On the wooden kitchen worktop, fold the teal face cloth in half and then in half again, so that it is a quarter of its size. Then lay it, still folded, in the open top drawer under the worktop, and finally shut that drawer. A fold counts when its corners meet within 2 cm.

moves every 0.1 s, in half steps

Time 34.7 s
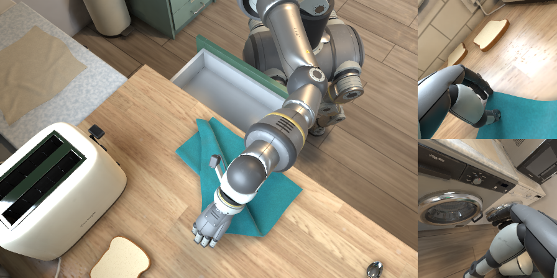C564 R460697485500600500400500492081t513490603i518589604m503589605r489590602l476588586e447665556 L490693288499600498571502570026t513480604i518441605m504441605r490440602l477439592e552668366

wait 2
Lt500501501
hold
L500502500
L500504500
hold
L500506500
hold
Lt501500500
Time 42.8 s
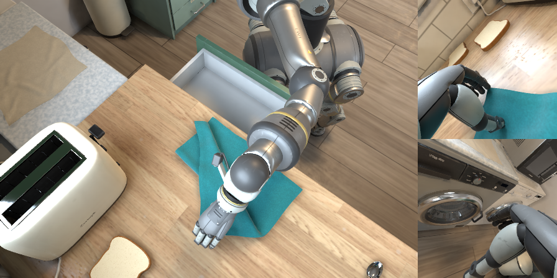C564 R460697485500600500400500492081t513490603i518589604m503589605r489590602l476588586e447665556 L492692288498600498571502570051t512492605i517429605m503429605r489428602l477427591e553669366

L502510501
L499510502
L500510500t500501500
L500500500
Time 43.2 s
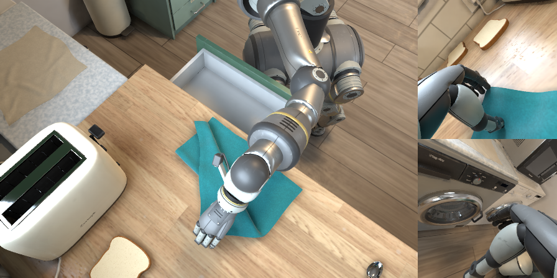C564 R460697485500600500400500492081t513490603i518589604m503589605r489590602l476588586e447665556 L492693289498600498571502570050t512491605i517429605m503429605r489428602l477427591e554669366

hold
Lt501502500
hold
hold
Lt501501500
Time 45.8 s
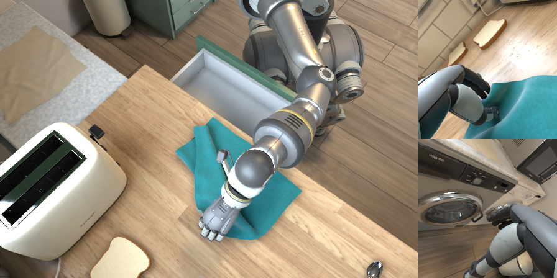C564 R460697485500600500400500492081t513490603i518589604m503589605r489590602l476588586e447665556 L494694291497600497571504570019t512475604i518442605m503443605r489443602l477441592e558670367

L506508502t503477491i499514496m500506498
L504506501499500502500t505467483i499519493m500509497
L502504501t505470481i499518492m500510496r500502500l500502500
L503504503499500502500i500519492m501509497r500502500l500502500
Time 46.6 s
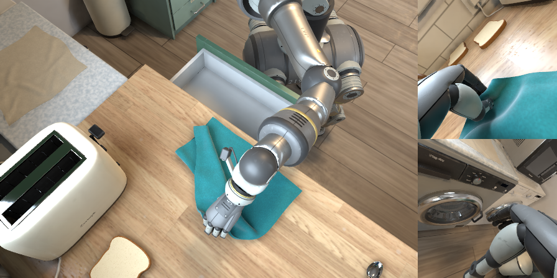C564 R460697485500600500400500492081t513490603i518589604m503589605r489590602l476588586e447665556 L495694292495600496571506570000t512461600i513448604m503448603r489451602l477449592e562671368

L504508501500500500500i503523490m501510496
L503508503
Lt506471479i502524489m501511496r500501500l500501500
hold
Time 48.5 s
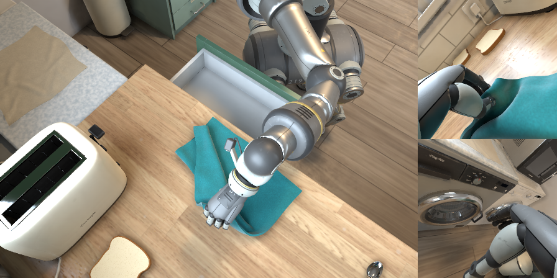C564 R460697485500600500400500492081t513490603i518589604m503589605r489590602l476588586e447665556 L496689295493599493574510567000t515461601i519448606m504452604r489455602l477454592e565672369

L506486524496510505500t504468476
L508488525495512506500
L509490526495512506500l500501500
L511492527495512506500
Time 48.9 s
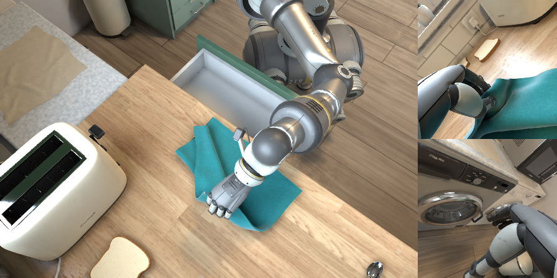C564 R460697485500600500400500492081t513490603i518589604m503589605r489590602l476588586e447665556 L498686300488599490578516560000t516461601i519448606m504452604r489456602l477454592e571674372

L512494526496514507500
L515498523495514509500r500501500
L517500520495514509500
L521500518495514509500
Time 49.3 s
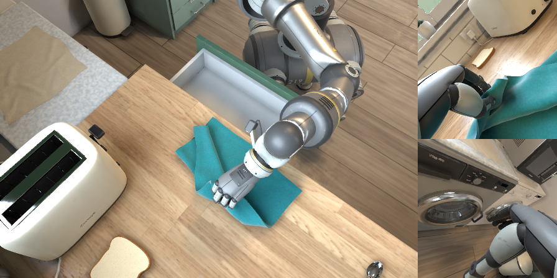C564 R460697485500600500400500492081t513490603i518589604m503589605r489590602l476588586e447665556 L500685305481597488583523551000t516461601i519448606m504452604r489456602l477455592e577678375

L526500516495514509500e527514517
L527500515496514507500
L529500512496514507500
L530500507497514510500
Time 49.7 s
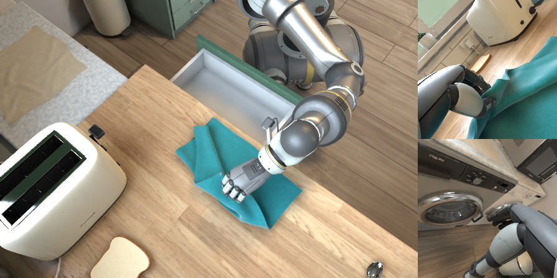C564 R460697485500600500400500492081t513490603i518589604m503589605r489590602l476588586e446665556 L506685309474596487586529542000t516460601i519448606m504452604r489456602l477455592e582681378

L533504504497514510500
L534506503498514509500
L536510501498512509500
L536510501496512507500
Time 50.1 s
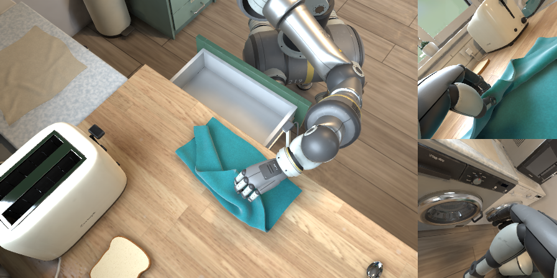C564 R460697485500600500400500492081t513490603i518589604m503589605r489590602l476588586e446665556 L513686309466593487587536533000t516460601i519448606m504452604r489456602l477455592e584686381

L534510503496512507500
L531508500498510506500
L528510498499510507500
L525510498499508507500
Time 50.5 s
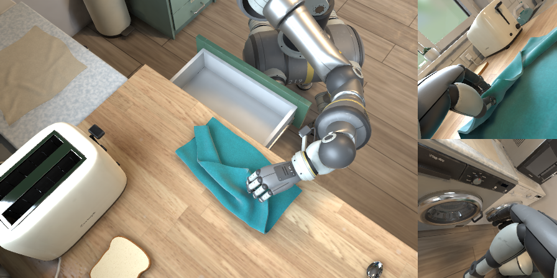C564 R460697485500600500400500492081t513490603i518589604m503589605r489590602l476588586e446665556 L519688309460591489587542525000t516460601i519448606m504452604r489456602l477455592e585690383

L525510498499508504500
L524508496499506504500
L521508497499506504500
L518508497500506503500
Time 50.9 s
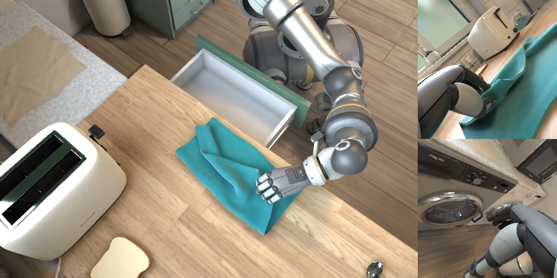C564 R460697485500600500400500492081t513490603i518589604m503589605r489590602l476588586e446665556 L524690309456589490587545520000t516460601i519447606m504452604r489456602l477455592e585692383

L513506497499506502500
hold
L501502498500500500500
L500500500
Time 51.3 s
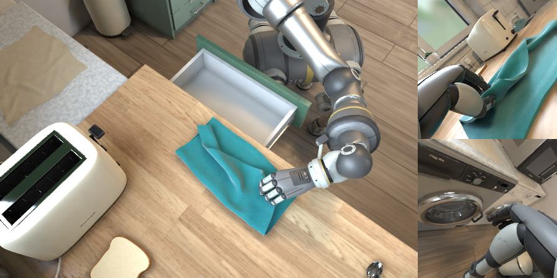C564 R460697485500600500400500492081t513490603i518589604m503589605r489590602l476588586e446665556 L526691308455589491587546518000t517460601i519447606m504452604r489456602l477455592e584692383

hold
L500500500
hold
L503500500
L506498500500502500500
L510496501500504500500
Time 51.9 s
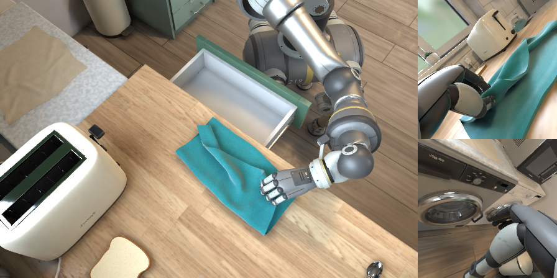C564 R460697485500600500400500492081t513490603i518589604m503589605r489590602l476588586e446665556 L527690308455589491587546517000t517460601i519447606m504452604r489456602l477455592e584692383

L513496500499506502500
L517496501499506502500
L518498500502506501500
L516500500500508500500
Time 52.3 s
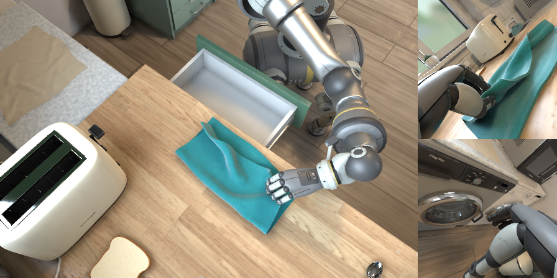C564 R460697485500600500400500492081t513490603i518589604m503589605r489590602l476588586e446665556 L530690309453588493587547513000t517460601i519447606m504452604r489456602l477455592e584691383

L514502499500508500500
L513502497500506500500
L511502499500504500500
L507502501500504500500
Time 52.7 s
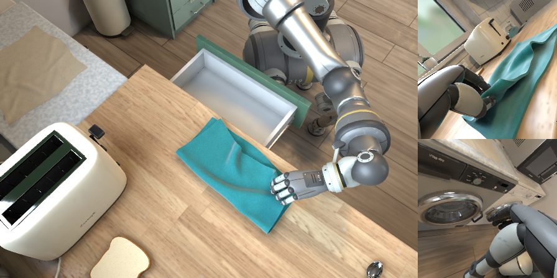C564 R460697485500600500400500492081t513490603i518589604m503589605r489590602l476588586e446665556 L533690308453588495588547510000t517460601i519447606m504452604r489456602l477455592e583690382

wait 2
Lt503469477
Lt501475484i498523490m500508496r500499500l500499500
L500500500500500497500t498493497i498512496m500502499r500495500l500495500
L500498500t497508503i500504499m500498501r500494500l500494500
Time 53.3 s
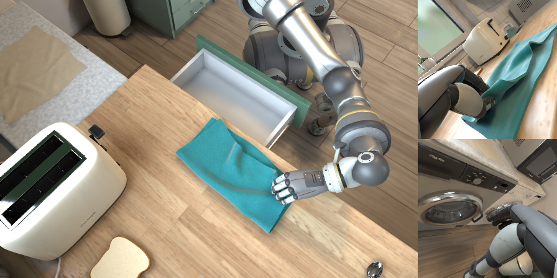C564 R460697485500600500400500492081t513490603i518589604m503589605r489590602l476588586e446665556 L533690308454589495588546509000t516461602i517447606m503452604r489454602l477452591e583690381

L500496500t497515503i501500499m500494501r500492500l500492500
L500496500501498498500t496513503i501503499m500497501r500497500l500497500
L500496500501498496500t497513501i500498499m500495500r500496500l500496500
L500494500500500494500t499504500i500499500m500499500r500498500l500498500
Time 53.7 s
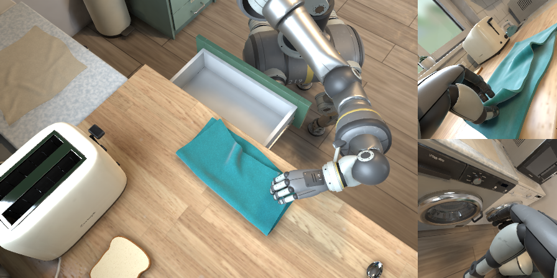C564 R460697485500600500400500492081t513490603i518589604m503589605r489590602l476588586e446665556 L533690308455589495589545510014t512475605i518449605m503448605r489449602l477447592e583689381

L500494500500500494500t500503500i500495500m500496500r500495500l500495500
L503494500501498493500t501499500i500497501m500498500r500497500l500497500
L503494500501498493500t500503500i500495500m500495500r500495500l500495500
L502492501501498493500t500501500i500498500m500499500r500498500l500499500
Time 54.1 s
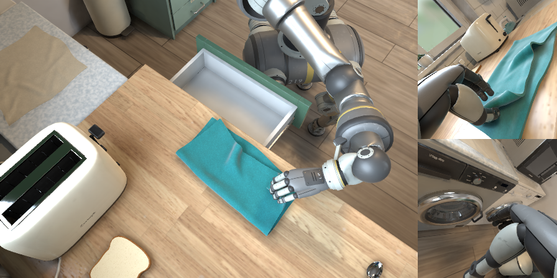C564 R460697485500600500400500492081t513490603i518589604m503589605r489590602l476588586e446665556 L534688308460592495591540511022t512478605i518443605m503443605r489443602l477441592e584687381

L502488501502496488500t500504500i500496500m500496500r500496500l500496500e508478499
L502484501502494486500t500501500i500499500m500499500r500499500l500499500e508474499
L502478501503492484500t500504500i500496500m500496500r500496500l500496500e507470498
L497474500504490483500t500507500i500493500m500493500r500493500l500493500
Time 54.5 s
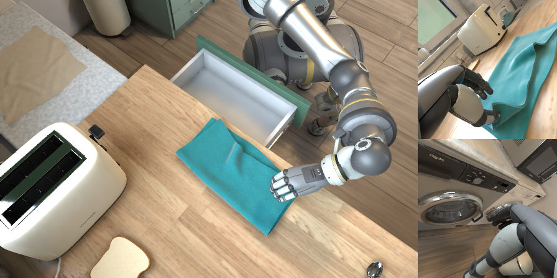C564 R460697485500600500400500492081t513490603i518589604m503589605r489590602l476588586e447665556 L534684309471596495594530516028t512481605i518440605m503440605r489440602l477438592e585682381

L496470502503490481500t500510500i500490500m500490500r500490500l500490500
L499472502503488484500t500511500i500489500m500489500r500489500l500489500
L494476500503488487500t500510500i500491500m500491500r500490500l500491500
L493482502502490491500
